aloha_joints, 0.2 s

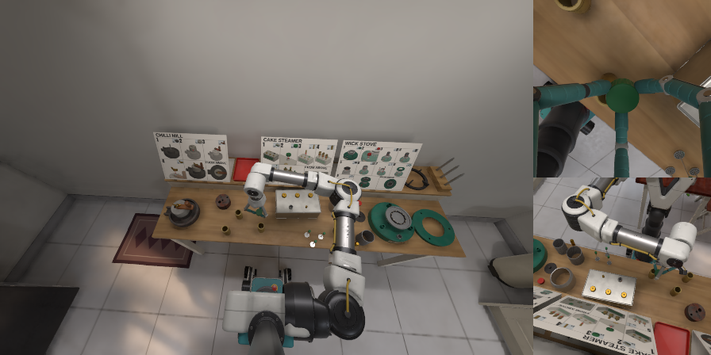R joints 91 18 -89 99 -91 92 -23, 429 62 165, 1 -2 -100, 26 -97 2, 29, tips 0 -20 197, 17 11 199, -20 10 199. Torso joints 363. Base. Camera 74 -1 1075, 54 3 -84, 5 -100 0
[1.596, 0.308, -1.548, 1.735, -1.586, 1.610, -0.406, 0.16, 0.000, -0.020, 0.197, 0.017, 0.011, 0.199, -0.020, 0.010, 0.199, 0.363, 0.000, 0.000, 0.000]

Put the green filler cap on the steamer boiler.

[1.615, 0.355, -1.536, 1.755, -1.570, 1.629, -0.643, 0.08, 0.000, 0.005, 0.189, -0.017, -0.008, 0.183, 0.016, -0.010, 0.182, 0.363, 0.000, 0.000, 0.000]
